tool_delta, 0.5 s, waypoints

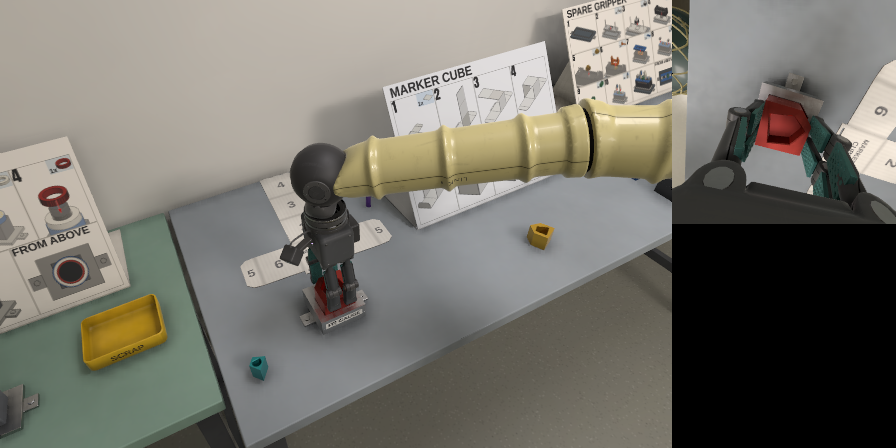R -43 590 507, 0 100 0, -44 0 90, 58. Camera 656, -4 66 75, 100 6 0

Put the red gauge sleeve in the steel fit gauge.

R500500505500500500490
